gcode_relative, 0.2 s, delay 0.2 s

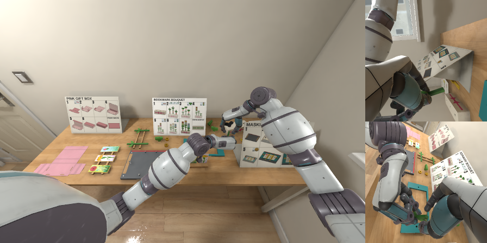R 670 -68 238, -3 -12 -99, 7 99 -13, 15, tips 21 34 153, 23 84 155, 9 54 93. L 648 -66 199, 88 -11 -46, 3 98 -18, 0, tips 21 -48 153, 24 -71 154, 9 -55 79. Base. Head 19 42. Camera 114 28 751, 71 24 -66, 33 -95 0

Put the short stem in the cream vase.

T1 G91 G1 X0.0 Y0.0 Z0.0 A0.0 B0.0 C0.0 S4.2
T1 M100 (thumb) 0.1 2.3 0.0
T1 M100 (index) 0.1 -3.5 0.1
